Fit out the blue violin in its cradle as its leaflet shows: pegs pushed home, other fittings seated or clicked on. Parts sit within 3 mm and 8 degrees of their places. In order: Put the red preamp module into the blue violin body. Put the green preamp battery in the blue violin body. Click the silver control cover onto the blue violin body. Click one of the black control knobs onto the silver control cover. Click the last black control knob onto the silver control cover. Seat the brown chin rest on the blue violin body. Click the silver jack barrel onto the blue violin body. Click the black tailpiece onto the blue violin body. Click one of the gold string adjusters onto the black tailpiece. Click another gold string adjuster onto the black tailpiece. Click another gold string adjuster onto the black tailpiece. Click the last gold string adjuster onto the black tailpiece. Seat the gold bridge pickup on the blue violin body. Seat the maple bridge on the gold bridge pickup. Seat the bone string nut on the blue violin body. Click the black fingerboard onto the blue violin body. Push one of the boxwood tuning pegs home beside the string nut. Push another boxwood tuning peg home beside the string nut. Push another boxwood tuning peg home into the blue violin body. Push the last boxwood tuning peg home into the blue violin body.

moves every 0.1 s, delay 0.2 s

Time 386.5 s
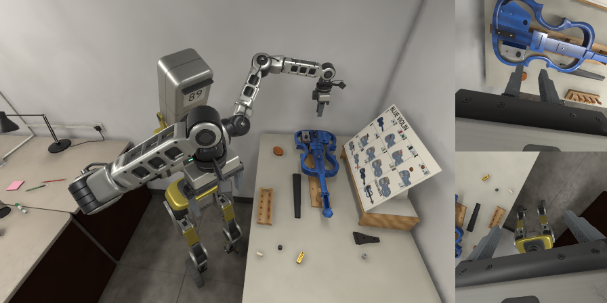C541 R485612334500600500417500444110e421590329 L603662489503600501484501401028e532598501

L520498445497496492500e523519495
L520495440495495491500e523521494
L514501441491494494500e524527494
L500523448489494502500e522536497
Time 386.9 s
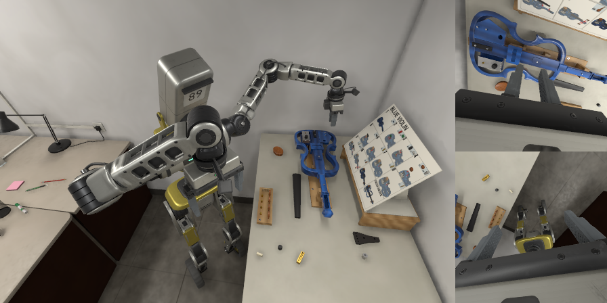C541 R485613334500600500417500444110e421590329 L611662469512599499488500401028e539604499

L488541450488497509500e523543495
L482543443488500512500e524544489
L477537434490502512500e526541480
L472528428492503511500e526535473
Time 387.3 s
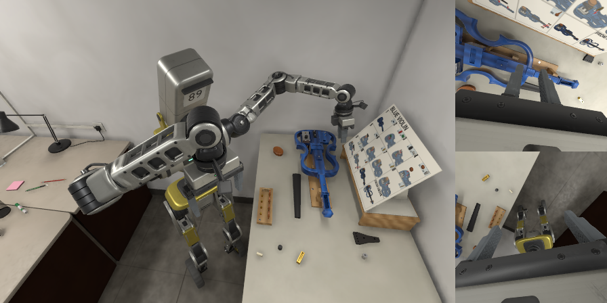C541 R485612334500600500417500444110e421590329 L612673442509598483497483401028e553624495

L468518425494505510500
L465509424495507508500e524526460
Re499498500 L457503424496506508500e521518456
L446499427499505508500e518510453
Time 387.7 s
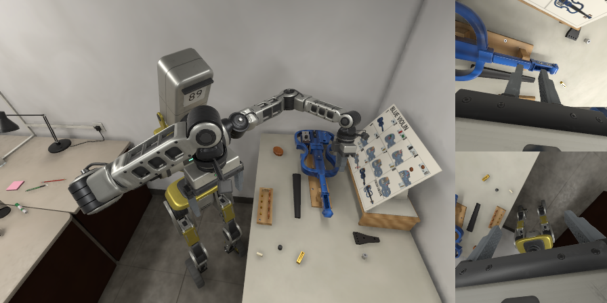C541 R485612334500600500417500444110e421590328 L600684409491596472494472404028e564639480

L439494434502505507500e515502450
L439491444504505506500e511495451
L441488454505505503500e507489452
Re499499500 L444487463506504500500e503484454
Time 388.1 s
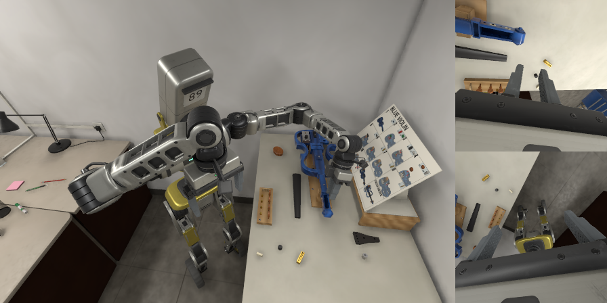C541 R485613334500600500417500444110e421590329 L576682378478594474490471405028e571640459

L449488472507503497500e499479457
L455489479507503495500e496477460
L462489485507502494500e494477466
L468491490506501493500e492476470
